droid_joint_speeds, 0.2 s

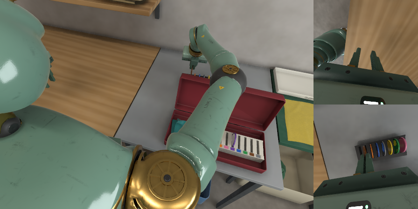R joints 100 27 -99 50 -113 77 3, 721 -278 123, 32 0 -95, 0 -100 0, 3. L joints 84 64 -69 116 129 -122 0, 448 310 157, -1 0 -100, 100 -5 -1, 30. Torso joints 264. Base. Camera 9 -239 686, 61 12 -78, 20 -98 1

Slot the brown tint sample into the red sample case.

[0.46, 0.66, -0.10, 1.01, -0.13, 0.37, 0.25, 1.00, 0.00, 0.00, 0.00, 0.00, 0.00, 0.00, 0.00, 0.73, 0.000, 0.000, 0.000, 0.00]
